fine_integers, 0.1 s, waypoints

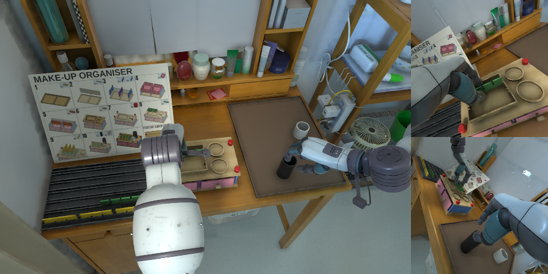R 531 -7 889, 38 8 -92, 80 48 37, 12, tips 21 35 153, 23 81 155, 9 55 93. L 708 296 856, 5 -13 -99, -97 23 -8, 4, tips 22 -45 154, 30 -70 155, 6 -69 154. Base. Camera 223 442 1605, 55 -26 -79, -39 -92 4
53080,-712,88941,14173,24403,3826,1213,2146,3509,15341,2339,8072,15530,874,5451,9268,70812,29613,85579,19106,-24301,2125,383,2177,-4515,15351,3042,-6952,15484,621,-6924,15389,0,0,0

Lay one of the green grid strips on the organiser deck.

53124,-712,89027,14198,24427,3782,1241,2163,3578,15259,2338,8063,15531,872,5445,9272,70771,29749,87478,19140,-24342,2062,895,2177,-4415,15351,3038,-7138,15488,621,-7324,15489,16,31,1
